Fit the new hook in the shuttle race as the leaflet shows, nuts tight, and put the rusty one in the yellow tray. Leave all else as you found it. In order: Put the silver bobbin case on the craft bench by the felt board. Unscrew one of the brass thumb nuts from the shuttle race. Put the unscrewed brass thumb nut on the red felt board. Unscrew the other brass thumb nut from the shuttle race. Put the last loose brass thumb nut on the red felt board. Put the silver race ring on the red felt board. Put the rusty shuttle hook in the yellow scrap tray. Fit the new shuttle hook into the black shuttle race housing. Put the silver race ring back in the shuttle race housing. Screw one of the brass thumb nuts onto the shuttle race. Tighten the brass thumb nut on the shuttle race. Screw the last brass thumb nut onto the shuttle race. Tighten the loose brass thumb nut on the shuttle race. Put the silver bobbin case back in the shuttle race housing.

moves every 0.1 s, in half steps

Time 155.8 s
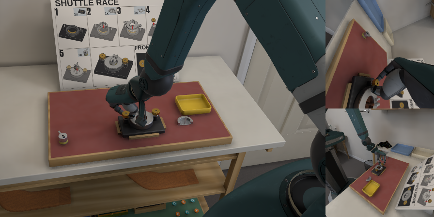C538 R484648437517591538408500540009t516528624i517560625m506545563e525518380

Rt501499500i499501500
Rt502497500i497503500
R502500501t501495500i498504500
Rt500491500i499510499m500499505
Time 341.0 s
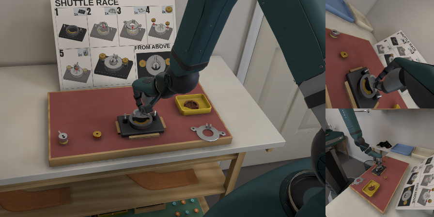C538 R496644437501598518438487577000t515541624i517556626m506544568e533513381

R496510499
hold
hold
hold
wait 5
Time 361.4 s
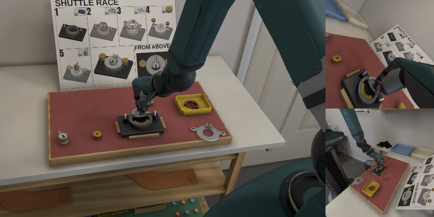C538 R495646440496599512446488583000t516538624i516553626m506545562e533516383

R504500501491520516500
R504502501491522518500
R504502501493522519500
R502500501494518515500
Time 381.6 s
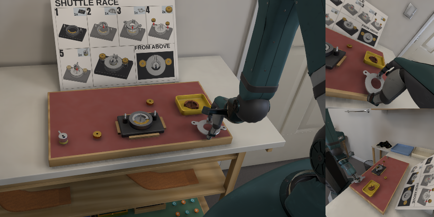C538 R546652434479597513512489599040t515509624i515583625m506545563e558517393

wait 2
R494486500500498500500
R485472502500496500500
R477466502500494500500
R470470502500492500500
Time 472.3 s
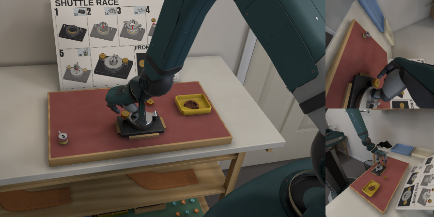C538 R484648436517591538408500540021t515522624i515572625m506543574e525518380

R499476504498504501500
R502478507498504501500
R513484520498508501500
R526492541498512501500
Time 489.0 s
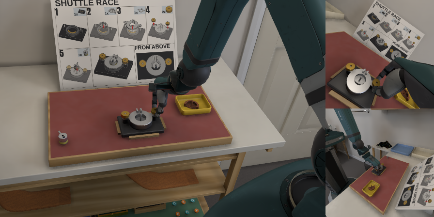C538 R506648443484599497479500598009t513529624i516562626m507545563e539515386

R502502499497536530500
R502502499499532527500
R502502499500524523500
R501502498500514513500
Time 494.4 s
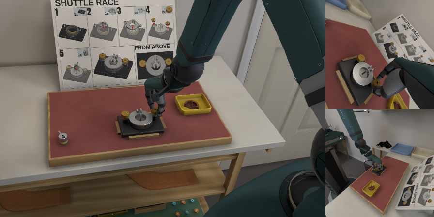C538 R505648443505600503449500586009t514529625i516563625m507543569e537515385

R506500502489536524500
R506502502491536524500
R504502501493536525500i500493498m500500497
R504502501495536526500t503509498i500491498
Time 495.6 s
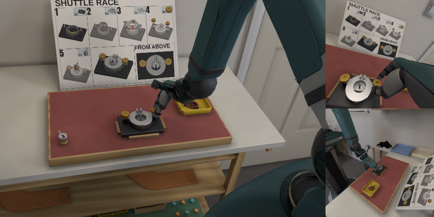C538 R506648443461592503506499600009t514529624i515562625m507545563e539517388

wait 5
R500498500
R500496500
R500494500
R499494502
R499494502500500500500
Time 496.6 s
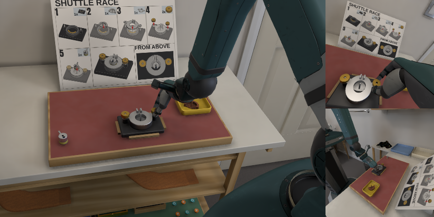C538 R506648443461592503506499600009t514530624i515562625m507545563e539517388

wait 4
R500496500
hold
hold
hold
R499496496500492494500t502509498i501492498
R500496494502484486500t500501500i500499500
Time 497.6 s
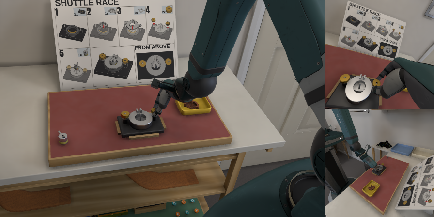C538 R506647443462593502504499600009t514529624i515563626m507545563e539516387

R501498490503480484500t500498500i500502500
R501500488503480484500t500495500i500503500
R503500488503480484500t500490500i500507499m500500502
R503500490503480484500t501480500i501519498
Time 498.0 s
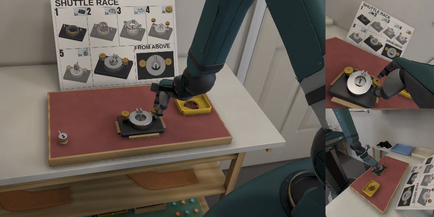C538 R507647441473596500490497599018t514525625i515570626m507545563e539515386

R503500490503480484500t501472500i502533497m500498507
R500500492503480484500i501529498m499498508
R500500494503480484500i500513499m499499507
R500500494503480484500i499499501m500501505
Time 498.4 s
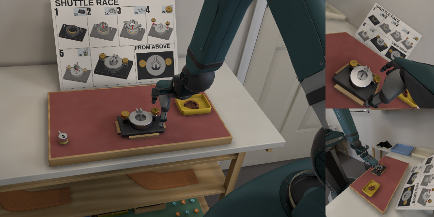C538 R507647439485599499476497597059t515499625i516601624m506543572e539514385

R502500494503480484500
R502500494503480484500i500497501
R502500494503478484500
R500500494502480486500i500499500
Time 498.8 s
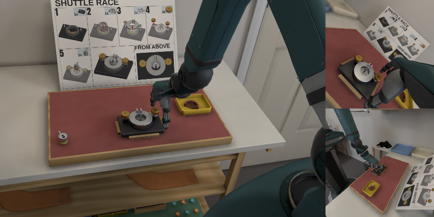C538 R508648438496600500462499592058t515497625i515596625m507544574e539513384

R499500496503488490500
R501500498
hold
hold
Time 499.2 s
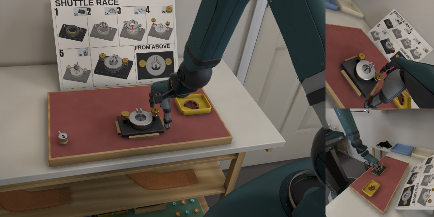C538 R508648438500600501457499590058t515497625i515596625m507544574e538513384

R502500492500500500500
R506500485
R508500488
R509500496500502500500
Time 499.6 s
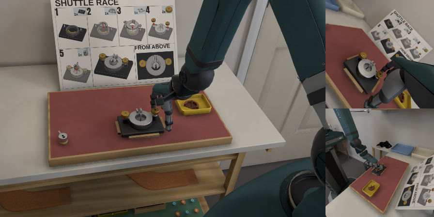C538 R510648436500600501456499590059t515497625i515597625m507544574e539512384

R511500499
R511500499
R509500498500502500500
R509500496i500498501
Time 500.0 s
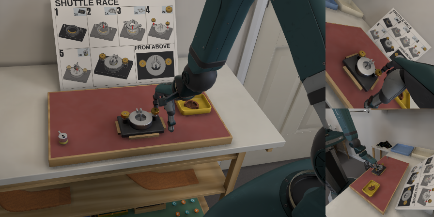C538 R511648435500600501458499591059t515497625i515597625m507544574e540512384

R509500496
R508500494500502500500
R507500492i500497500
R507500492i500496500
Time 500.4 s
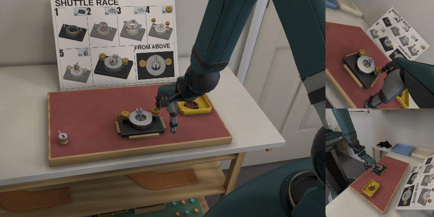C538 R513648434500600501459499591059t515497625i515598625m507544574e540512384

R505500491
R503500490
R501500488i501496501
R501500488
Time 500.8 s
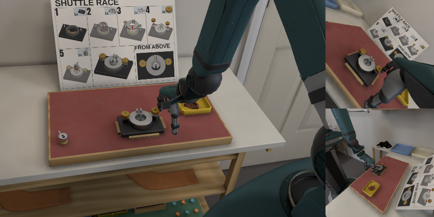C538 R514648433500600501459499591059t515497625i514597625m507544574e541511383

R500500487i502495501
R497500489500498500500
R495500488i503496501
R493500490500496500500
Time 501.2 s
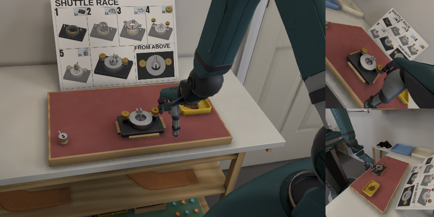C538 R514648431499600500459499591057t515497625i514594625m507544574e541511383

R490500491
R488500492
R486502492500496500500i504500501
R484502491499494498500i505502501
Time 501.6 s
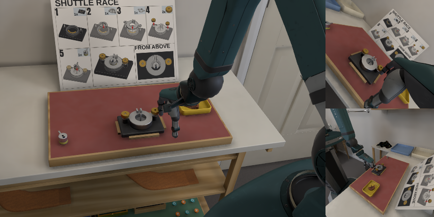C538 R514648430499600501458499591055t515497625i514590626m507544574e540511383

R481502493i505504500
R482500497500496500500i504506500
R485500500i501507499
R487498502500496500500i501509498
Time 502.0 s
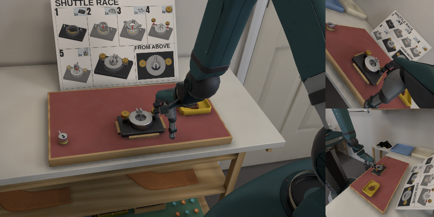C538 R512648428500600500456500590055t515497625i517590627m507544574e539511382

R484498504i500510498
R484498506i500511497
R485498508502498501500i499513497
R488498511i499513497
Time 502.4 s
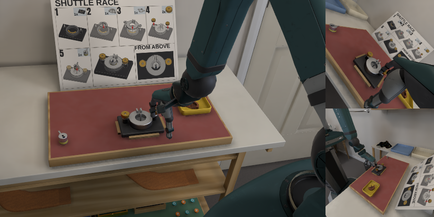C538 R509648429500600500454500589056t515497625i518592626m507544574e538511382

R490498514i498513497
R494498513i498511497
R496500513i497508498
R497500512i497504499
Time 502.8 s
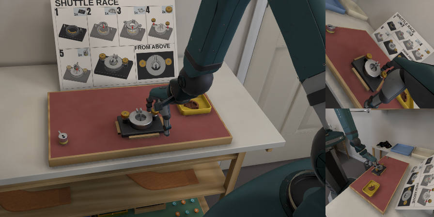C538 R508648431500600500454500589063t515497625i516605623m507544574e537511382

R499500512i498497501
R499500510i499492502
R500500508i500492502
R502500509i500494501
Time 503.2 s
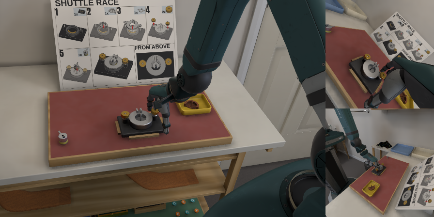C538 R507648433500600500454500589060t515497625i515600625m507544574e537512383

R504500509500502500500i500495501
R504500507
R506500508500502500500i500497501
R508500509500502500500
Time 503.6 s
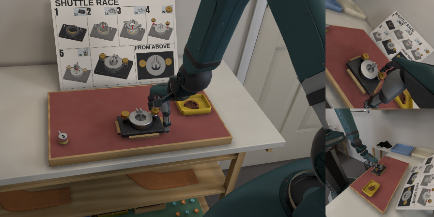C538 R508648435500600500455500589058t515497625i516596626m507544574e538512383

R508500507
R509500505500502500500i499497500
hold
hold
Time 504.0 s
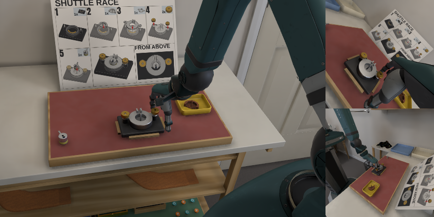C538 R509648435500600500456500590058t515497625i515596625m507544574e538513384

hold
R506498500500502500500
R510498501i499498500
R510498501500502500500
R511500499500502500500
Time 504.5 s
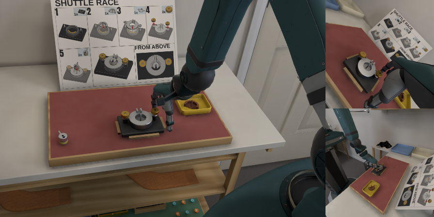C538 R510648436500600500457500590059t515497625i515597625m507544574e539512384

R509500496
R509500496500502500500
R509500496
R508500494500502500500i501496501
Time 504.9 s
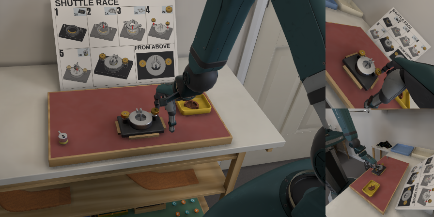C538 R512648435500600500458500591059t515497625i514597625m507544574e540512384

R507500492
R507500492
R505500491
R503500488
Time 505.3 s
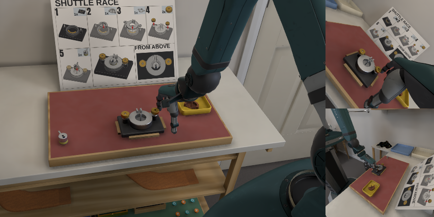C538 R514648434500600500459500591059t515497625i514597625m507544574e540512384

R501500488
R501500488
R500502487i502496502
R497502489500498500500
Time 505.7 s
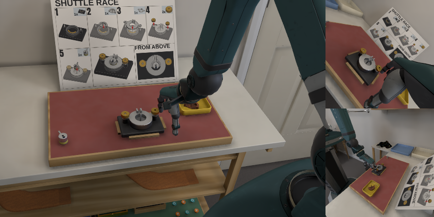C538 R514648432500600500459500591058t515497625i514596625m507544574e541511383

R493500488i503496501
R491500489500496500500
R491500489
R488500490i504500500
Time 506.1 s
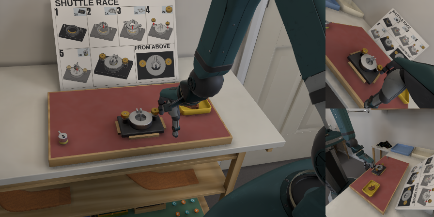C538 R514648430500600501458499591057t515497625i514593626m507544574e540511383

R484500491498496499500
R483502493i504503500
R483502495500494500500i504505500
R484502497i503507499
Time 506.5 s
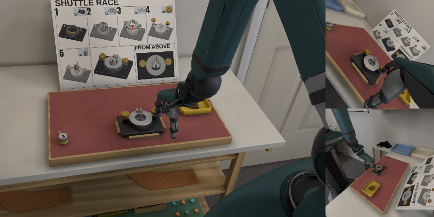C538 R512648429500600500457500590055t515497625i517590626m507544574e539511382

R485500500i502508499
R487500502500496500500i501509499
R486498504i500510498
R486498506i499511498
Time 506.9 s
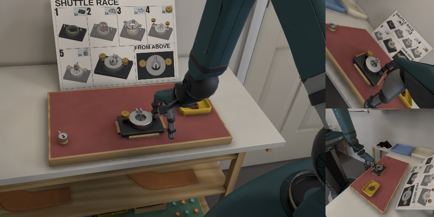C538 R511648428500600500455500589056t515497625i518591627m507544574e538511382

R486498511i499512497
R488498511
R492498512i498512497
R494500513
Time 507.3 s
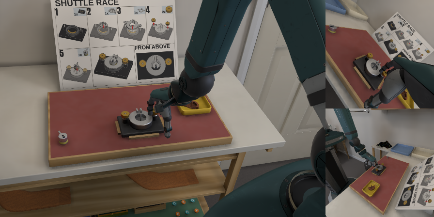C538 R508648429500600500454500589059t515497625i518598625m507544574e537511382

R496500513i497506498
R497500512i497503499
R499500510i498496501
R499500510i499493502
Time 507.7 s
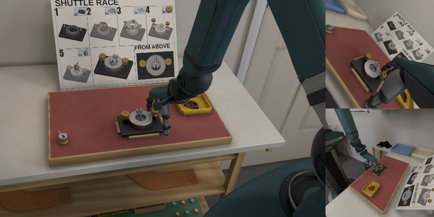C538 R507648431500600500454500589062t515497625i515604623m507544574e537512382

R501500511i500493502
R502500509i500494501
R504500509i500495501
R506500508500502500500i500496500
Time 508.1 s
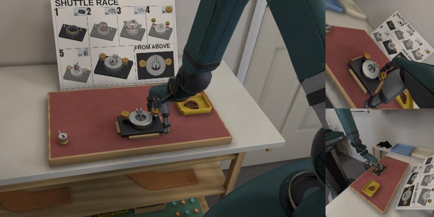C538 R507648433500600500455500589059t515497625i516597625m507544574e537512383

R506500508i499497500
R508500507500502500500i499497500
R510500507500502500500
R511500505i498498500
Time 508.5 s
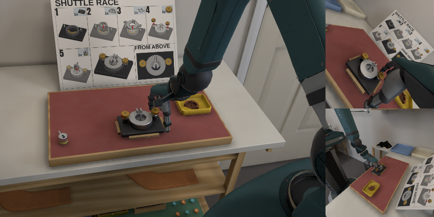C538 R508648435500600500456500590058t515497625i516596625m507544574e538513383

R508498502500502500500
hold
hold
Ri499497501
R504500501
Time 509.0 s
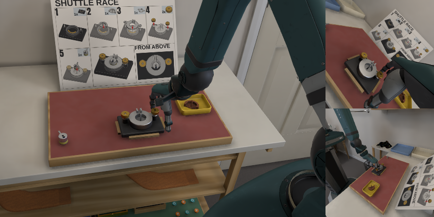C538 R509648435500600500456500590059t515497625i515597625m507544574e538513384

R506500502500502500500
R508500500
R510500501500502500500
R511500499500502500500
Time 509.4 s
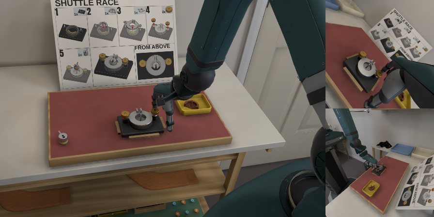C538 R511648436500600500457500590058t515497625i514596625m507544574e539512384

R511500499500502500500
R511500497500502500500
R510500495500502500500
R508500494i501497501
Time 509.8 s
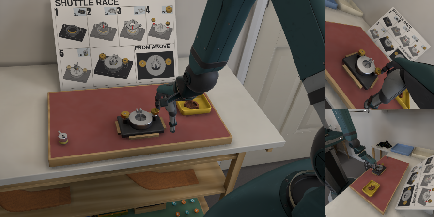C538 R513648435500600500458500591058t515497625i514596625m507544574e540512384

R506500493
R507500492
R505500489
R503500488i502496500
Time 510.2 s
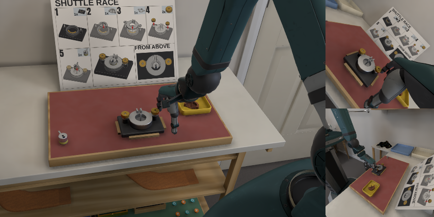C538 R514648434500600500459500591059t515497625i514597626m507544574e540512384

R501500488
R501500488i502496500
R500500487
R495500488500498500500
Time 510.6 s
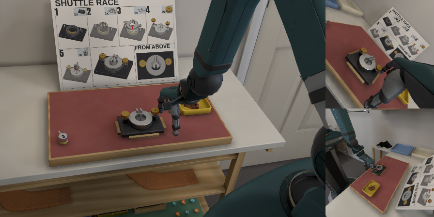C538 R515648432500600500459500591058t515497625i514595625m507544574e541511383

R493500490i502498501
R493500490
R491500489500496500500i503499501
R486500490i504499501
